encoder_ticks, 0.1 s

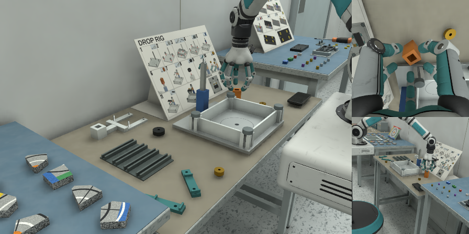R joints 39 47 80 0 53 -162, 554 -397 79, 0 0 -100, -55 84 0, 59, tips 0 -37 146, 36 -11 146, 22 30 146, -22 30 146, -36 -11 146. Torso joints 626. Base. Camera 36 642 471, 56 -71 -42, -79 -62 0
2490,2586,2954,2049,2652,204,59,0,-37,146,36,-11,146,22,30,146,-22,30,146,-36,-11,146,626,0,0,2048

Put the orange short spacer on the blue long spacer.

2490,2592,2963,2049,2637,204,57,0,-36,146,35,-11,146,20,28,146,-21,29,146,-34,-11,146,626,0,0,2048
